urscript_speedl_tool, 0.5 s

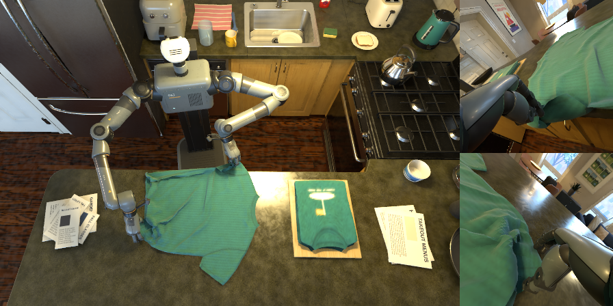R -474 1442 296, 1 100 0, 6 0 -100, 68, tips 17 5 124, 27 89 125, 6 89 124, -13 41 67. L -9 1402 660, 2 98 -17, -54 16 83, 0, tips 11 -48 120, 22 -35 118, 6 -63 126, -13 -48 119. Base. Camera 1459, -1 89 46, 100 1 0

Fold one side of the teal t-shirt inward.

speedl(in_tool([0.000, 0.000, 0.006, 0.01, 0.01, 0.00]), a=5) # right
rq_move(75) # right
set_thumb([0.000, 0.000, 0.000]) # right
set_index([0.000, 0.000, 0.000]) # right
set_middle([0.000, 0.000, 0.000]) # right
set_ring([0.000, 0.000, 0.000]) # right
speedl(in_tool([0.000, 0.000, 0.000, 0.00, 0.00, 0.00]), a=5) # left
rq_move(255) # left
set_thumb([0.000, 0.000, 0.000]) # left
set_index([0.000, 0.000, 0.000]) # left
set_middle([0.000, 0.000, 0.000]) # left
set_ring([0.000, 0.000, 0.000]) # left
set_base([0.000, 0.000, 0.000])
